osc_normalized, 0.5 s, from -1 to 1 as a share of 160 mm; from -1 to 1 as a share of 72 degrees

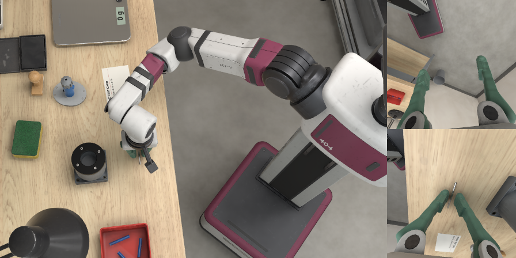R 333 -417 14, 0 0 -100, 72 -70 0, 13. L 270 288 262, 0 0 -100, 0 100 0, 100. Camera 675 -156 1354, -34 -13 -93, -60 79 11

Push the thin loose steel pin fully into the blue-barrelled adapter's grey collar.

[0.000, 0.000, 0.000, 0.000, 0.000, 0.000, 1.00, 0.000, 0.000, 0.000, 0.000, 0.000, 0.000, -1.00]
